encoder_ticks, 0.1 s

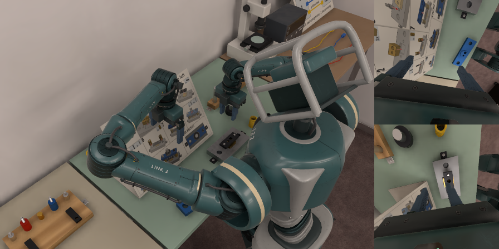R joints 75 45 -72 120 -95 102 -23, 382 -160 137, 0 1 -100, -100 -9 0, 45. L joints 112 38 -97 110 -72 90 -15, 405 129 232, 1 0 -100, -100 -8 -1, 110. Torso joints 423. Base. Camera -219 629 1066, 51 -49 -71, -68 -73 1
2904,2563,1233,3414,970,3204,1792,45,3324,2485,941,3303,1231,3073,1883,110,423,0,0,2048

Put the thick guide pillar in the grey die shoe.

2925,2576,1240,3308,972,3208,1676,45,3323,2485,941,3303,1231,3073,1883,110,423,0,0,2048
